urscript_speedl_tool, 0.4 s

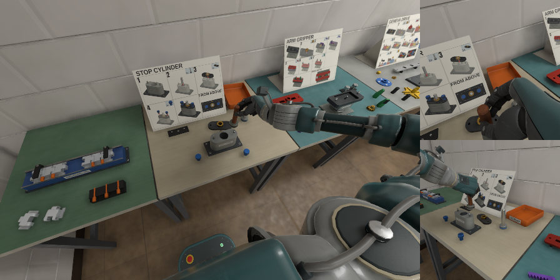R 113 463 468, -69 69 24, 32 0 95, 14, tips 15 32 124, 23 62 125, 6 60 125, -10 43 56, -22 41 51. Base. Head -20 55. Camera 671, 0 82 57, 100 0 0

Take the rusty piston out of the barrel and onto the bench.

speedl(in_tool([-0.169, 0.148, 0.019, -0.19, -0.06, 0.19]), a=5)
rq_move(255)
set_thumb([0.000, 0.000, 0.000])
set_index([0.000, 0.000, 0.000])
set_middle([0.000, 0.000, 0.000])
set_ring([0.000, 0.000, 0.000])
set_little([0.000, 0.000, 0.000])
set_base([0.000, 0.000, 0.000])
set_head([0.00, 0.00])
